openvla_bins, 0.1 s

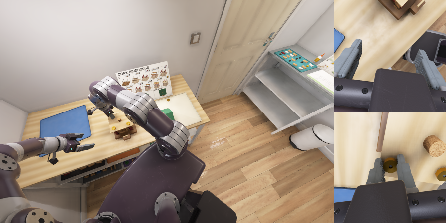R -403 33 870, 0 52 85, 70 61 -37, 25. L -473 170 694, 28 13 95, 81 50 -30, 94. Base. Head -52 59. Camera 891, 0 -52 -85

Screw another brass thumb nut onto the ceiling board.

128 128 128 128 149 164 47 128 128 128 128 128 128 254 128 128 128 128 128
